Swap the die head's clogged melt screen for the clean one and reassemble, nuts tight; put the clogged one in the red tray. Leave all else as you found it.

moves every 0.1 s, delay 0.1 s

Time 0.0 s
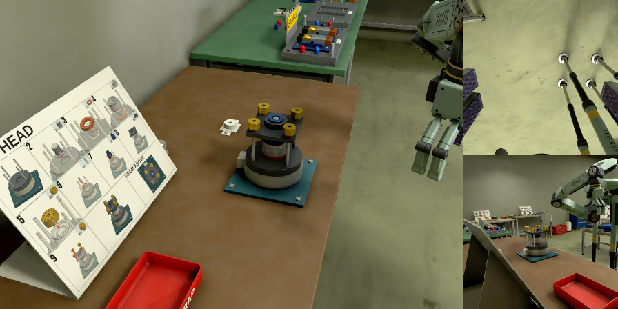C534 R588606402500600500570500572120e614580481

hold
R500497500
R500490500e500491500
R500483500e500482500
R500480500e500479501
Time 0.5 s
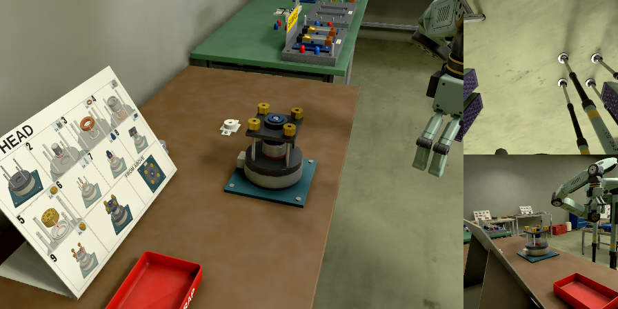C534 R588603402500600500570500572120e614578481

R500483500e500482501
R500490500e500489500
hold
hold
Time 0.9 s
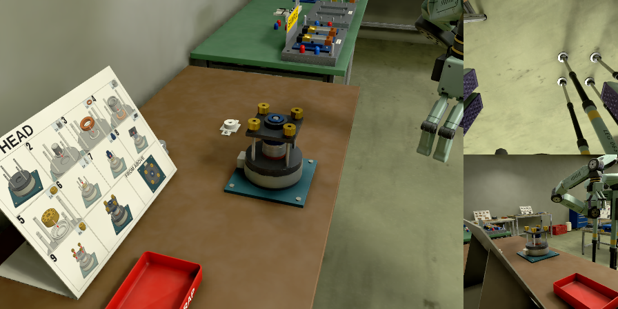C534 R588597402500600500570500572120e614570481

R501504504500508500460
R504508509500516500460
R507509517500518500460
R510509525500519500460
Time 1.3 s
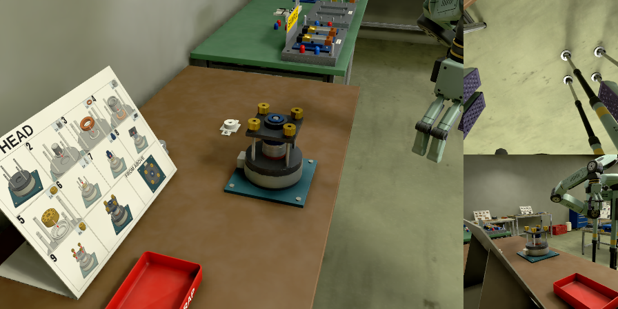C534 R590600406500600500582500558109e618570485

R512508532500519500460
R512507535500519500460
R512506535500518499460
R513505536500519499468
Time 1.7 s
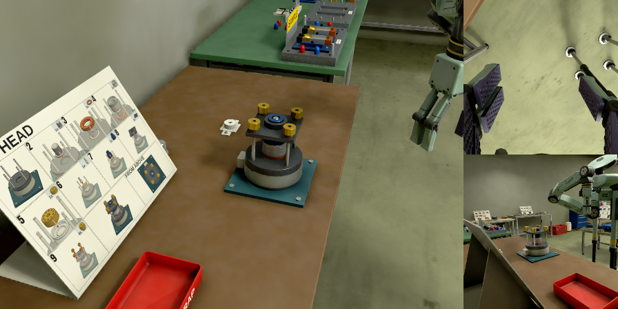C534 R595603420500600500595500532073e630571498

R514504536500519500500
R514504536500519500500
R513503536500518499500
R512502536501518499500
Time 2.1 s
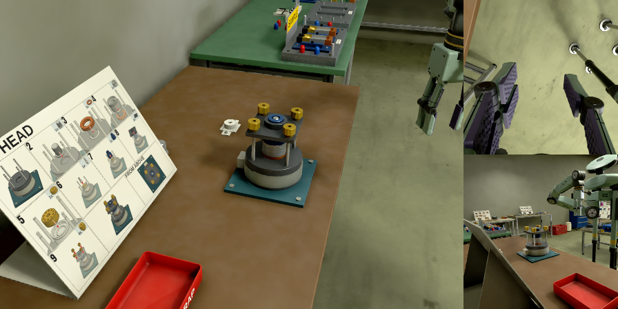C534 R601605434499600499600501507051e642573507

R513502536501519499500
R513502536500519500500
R513502536500518500500
R513502536501518499500e544497510
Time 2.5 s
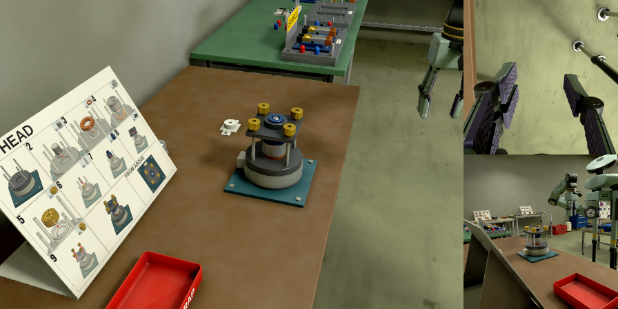C534 R608606451499600499597500476051e662577516

R514502536501519499500e551489505
R514501535500519500500e546495503
R513500535500519500500
R512501536500518500500
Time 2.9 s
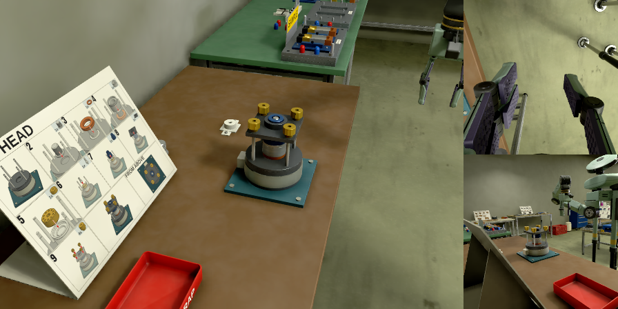C534 R613606465500600499588500452051e679575518

R513501536501518500500
R513501536501519500500e538496495
R513501537501519500500e541488489
R513501536500518499500e535492490
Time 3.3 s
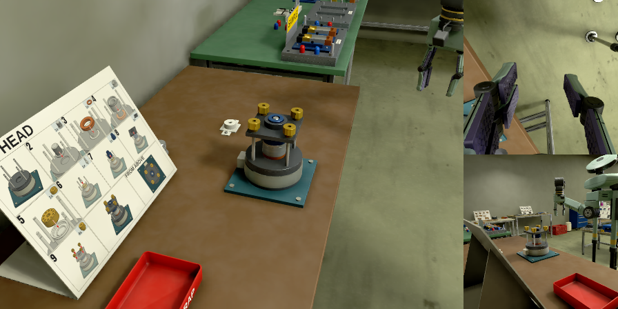C534 R619607481500600500571500429051e695576517

R513501536500519500500
R513501537500519500500
R513501536501518500500
R513501536501519500500
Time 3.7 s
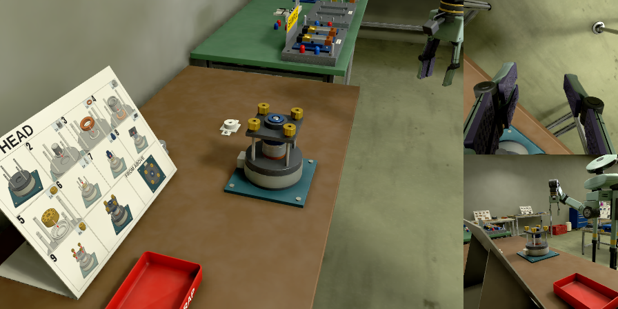C534 R625607496500600499548499413051e708575513

R513501536501519500500
R513500536501519499500
R512500533500519499500
R511500529500519500500
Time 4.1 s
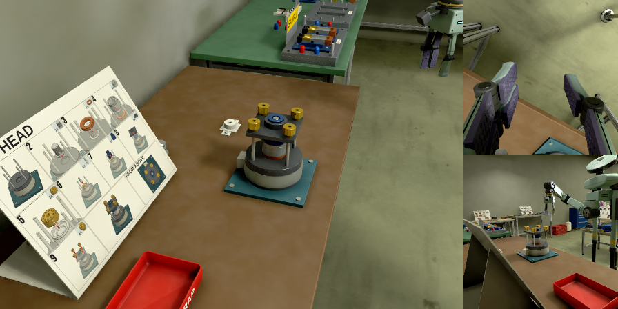C534 R632608512500600500521500402051e716576511

R508500522501518500500
R505500515501517500500
R502500507501511500500
hold
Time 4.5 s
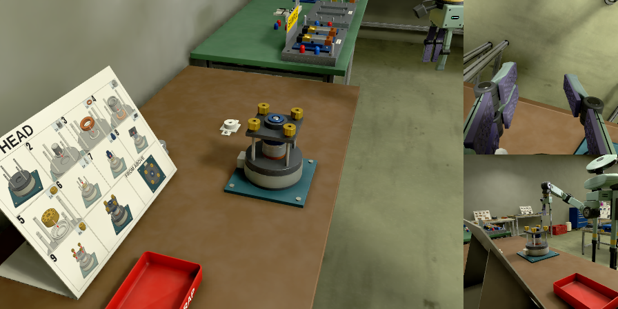C534 R635608520500600499495499400051e720575508

hold
hold
B501502502
B506507509
B512514518
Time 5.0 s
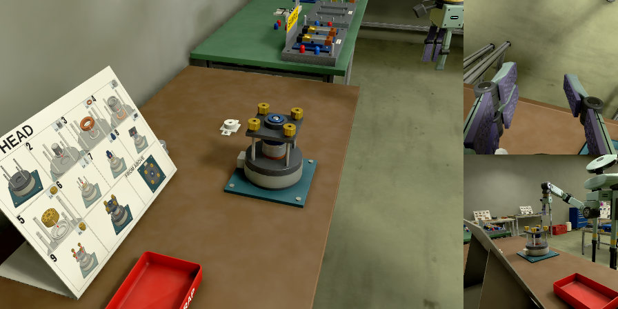C534 R635608520500600500494500400051e720574508

B519521527
B524528536
B527533542
B530538548
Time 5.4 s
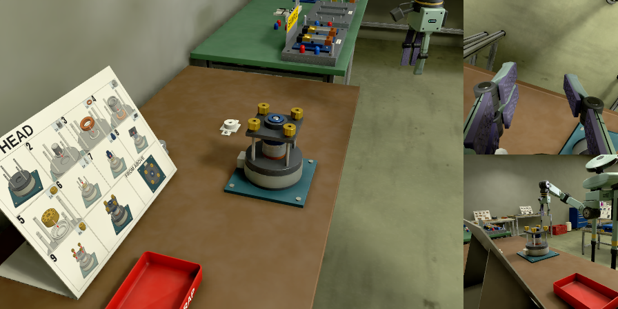C534 R614608512500600500502500400051e700574506

B533540551
B533541552
B533541552
B532540550
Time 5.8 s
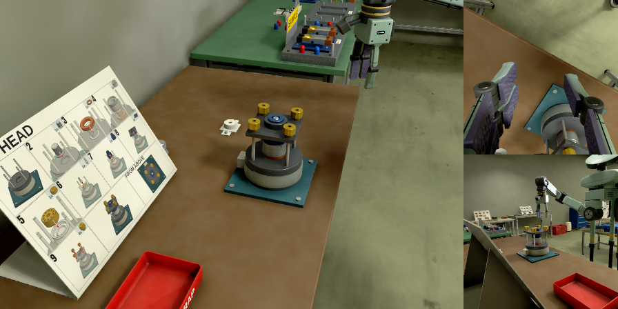C534 R571608488500600500519500402051e652574495

B530536546
B526532541
B521525533
B516519525
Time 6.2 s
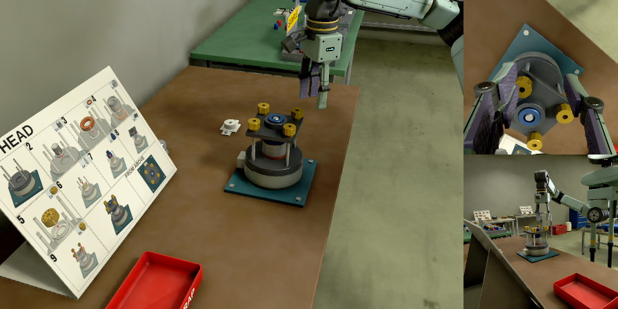C534 R540608464500600500532500405051e622574483

B511512516
hold
hold
hold
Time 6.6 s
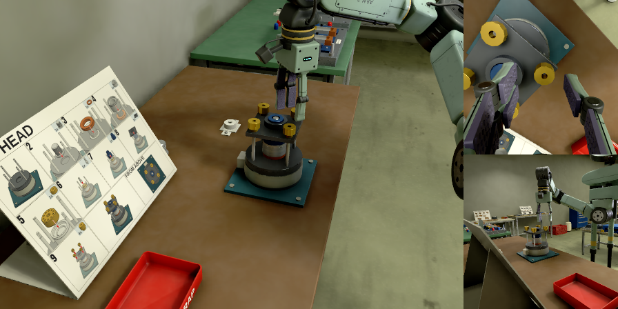C534 R532608456500600500536500407051e615574480

hold
hold
hold
hold
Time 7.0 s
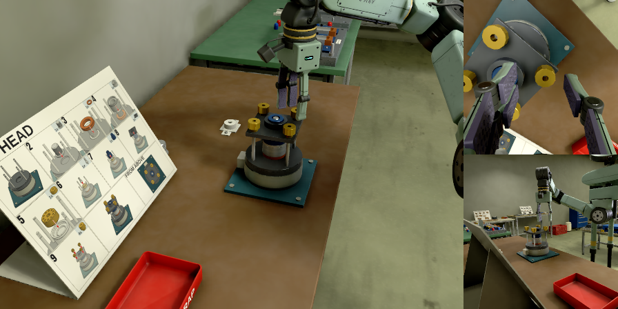C534 R533608457500600500536500407051e615574480

R497506496
R495513492
R496516493
R498515497500500500486
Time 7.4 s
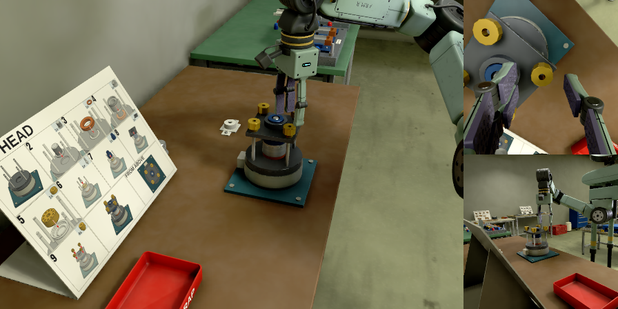C534 R531612455500600500536500407051e614575481

R499513499
R500511499
R500507500
hold
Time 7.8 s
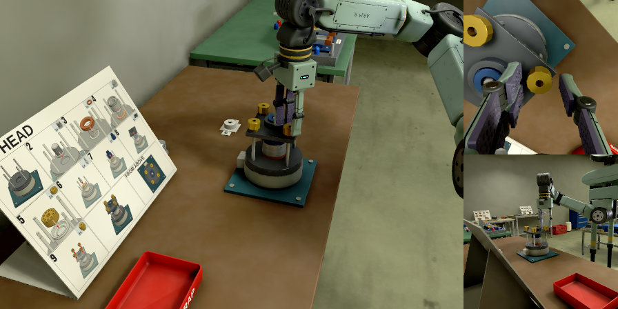C534 R531617454500600500536500407037e614577482

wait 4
R500500500500499500482
R500500500500494500500
R500500500500475500500e497508503
R500500500500455500500e499505502
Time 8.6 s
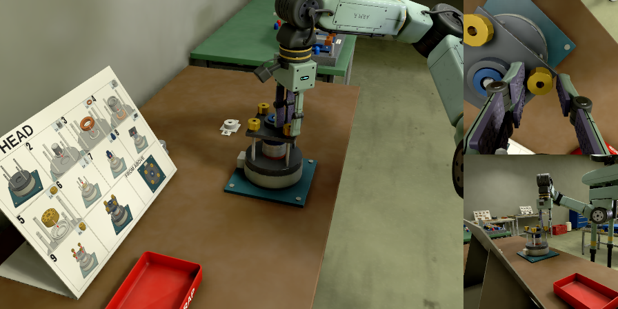C534 R531617455500600500543500410028e613579482

R500500499500445500500e500500500
R500500499500444500500e499500500
R500500499500445500500e500498499
R500500499500445500500e498503501
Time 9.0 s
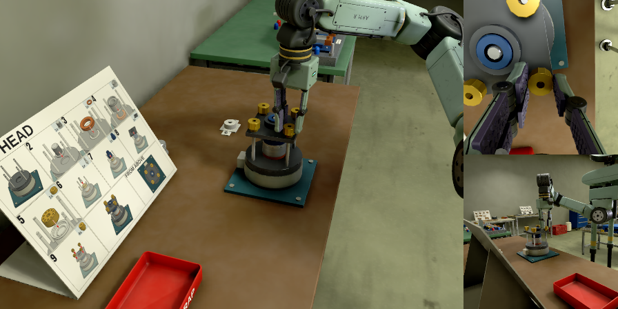C534 R531617455500600500594500467026e614579482

R500500499500443500490e499503501
R500500499500444500500e499503501
R500500499500444499500e499499500
R500500499500443499500e500497499
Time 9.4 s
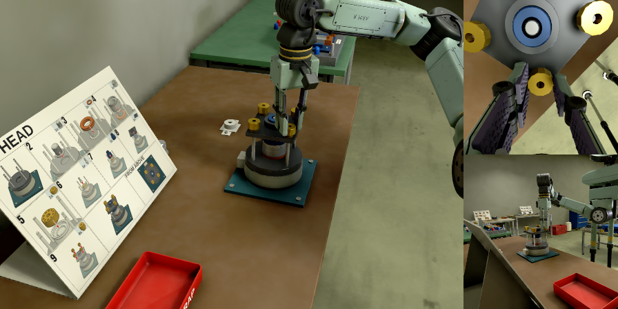C534 R531617455500600500592500538026e613580483

R500500499500446499500e499500500
R500500499500445499500e500497499
R500500499500445500500e497503501
R500500499500448500500
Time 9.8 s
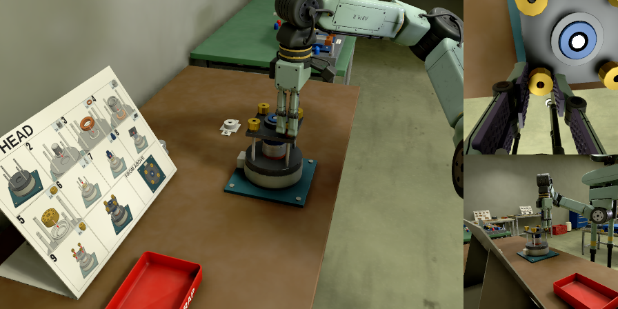C534 R531617455500600500523500597026e613580483

R500500499500468500500
R500500499500488500500
hold
hold
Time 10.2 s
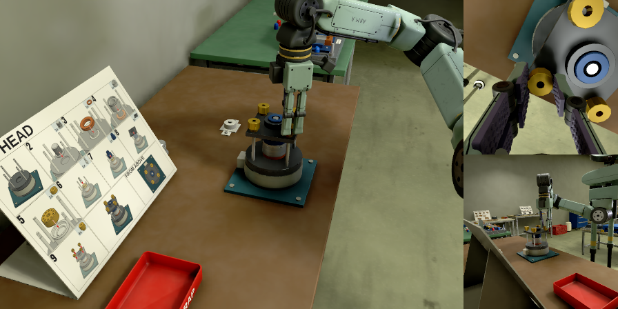C534 R531617455500600500484500599026e611584484

R500500499500501500515
R500500499500501500510
hold
hold
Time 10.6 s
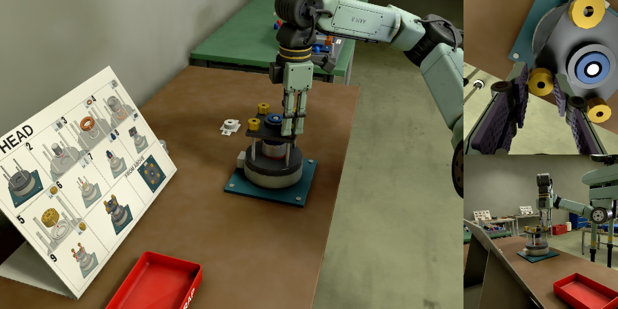C534 R531617454500600500484500599031e611584484

R501500500500504500500
R501500500500523500500
R500500500500544500500e509479493
R500500500500553500500
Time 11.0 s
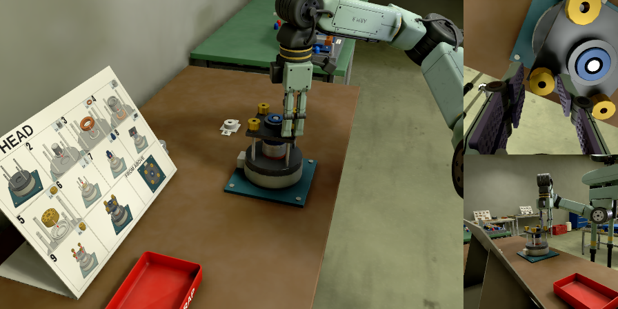C534 R531617454500600500498500600036e612582484

R500500500500555500500
R500500500500556500500
R500499501500555500500e505487494
R500499500499556500500e502498499
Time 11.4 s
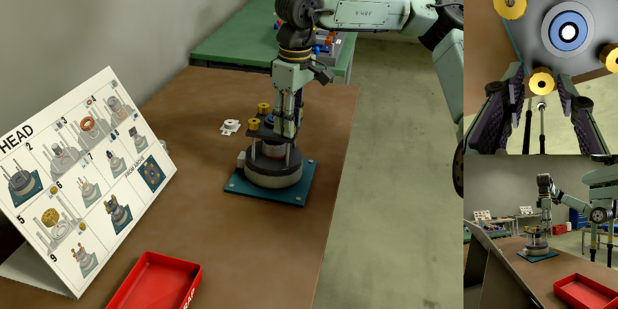C534 R531617454500600501571499571036e616572479

R500500500500555501500e502499499
R500500500500555500500e501500500
R500500500500555500500e498504502
R499500500500555500500e500501501
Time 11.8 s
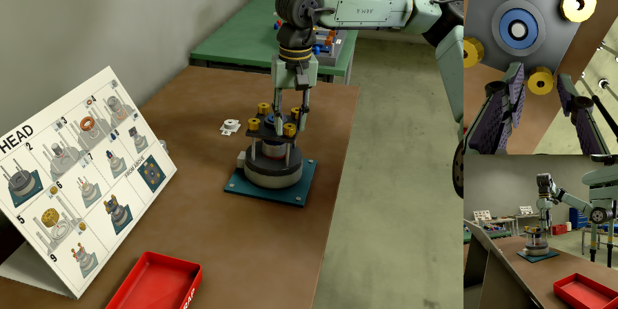C534 R531617454500600500599500485036e616571479

R500500500500555500500e500501501
R500500500500555500500e500498499
R500500500500555500500e501499499
R500500500500554500500e501501500
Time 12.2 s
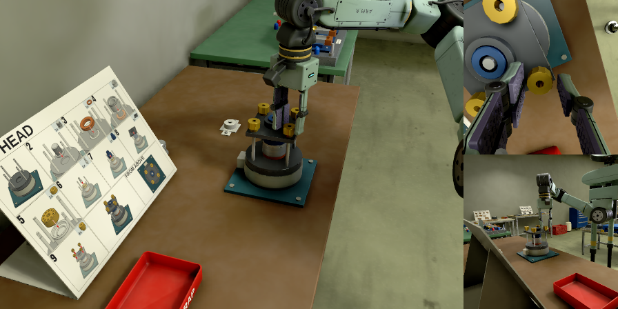C534 R531617454500600500555500417036e616571479

R500500500500555500500e500501501
R500500500500555500500e500501501
R500500500500554500500e500502501
R500500500500555500500e501498499
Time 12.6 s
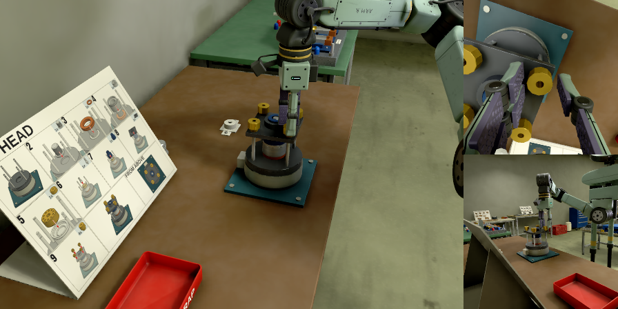C534 R531617454500600500487500401036e616571479

R500500500500554500500e500500500
R500500500500554500500e500498499
R500500500500555500500e500499499
R500500500500555500500e498504502
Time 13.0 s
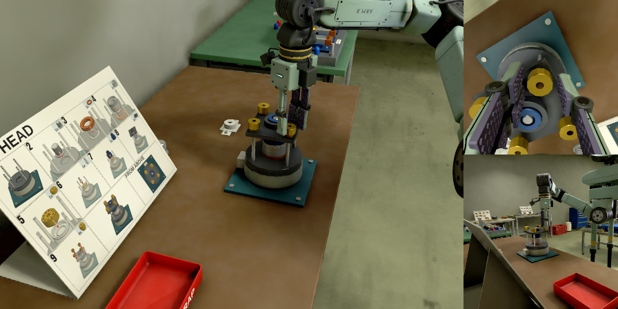C534 R531617454500600500418500443036e617571479

R500500500500556500500e499502501
R500500500500555500500e500499499
R500500500500555499500e499499499
R500500500500555500500e500497499
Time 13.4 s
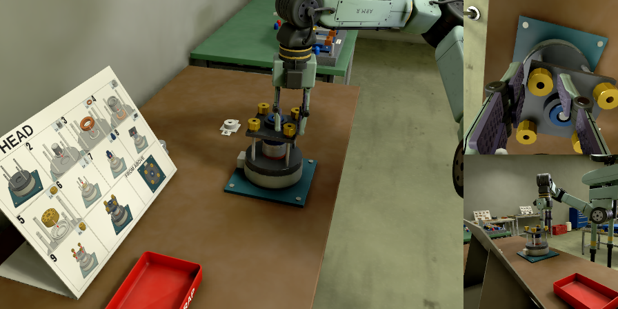C534 R531617454500600500405500532036e616571479

R500500500500550500482e499501501
R500500500500531500500e498506503
R500500500500506500500
R500500500500477500500
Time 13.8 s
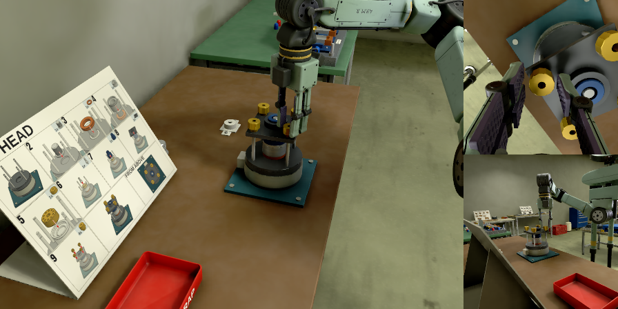C534 R531617454500600500438500578030e616572480

R500500499500455500500
R500500499500446500500
R500500499500445500500e495511504
R500500499500443500500e497506502
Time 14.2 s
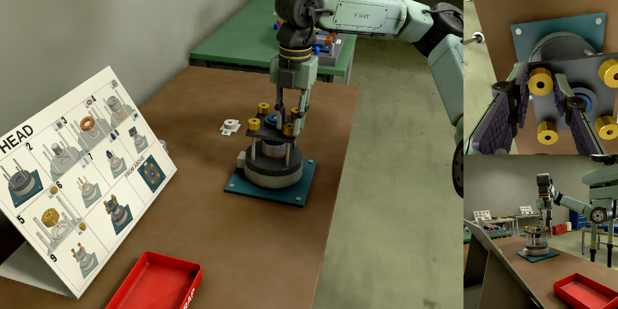C534 R531617455500600500404500527027e613579482

R500500499500443500500e498503501
R500500499500444500500e500500500
R500500500500445500500e499500500
R500500500500446500500e500498499
